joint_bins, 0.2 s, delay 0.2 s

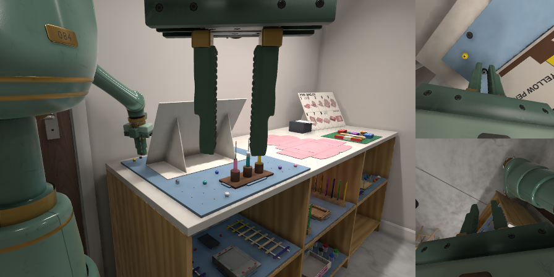R joints 23 6 -19 99 119 164 34, 416 -168 1102, 0 0 -100, -100 -8 0, 26. L joints -45 21 30 77 54 -53 59, -19 561 859, 1 14 -99, 99 -12 0, 13. Torso joints 597. Base. Camera 430 -345 1142, -18 96 -23, 98 18 0

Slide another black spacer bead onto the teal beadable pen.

128 128 128 128 128 128 128 59 118 110 124 161 109 116 143 23 128 128 128 128
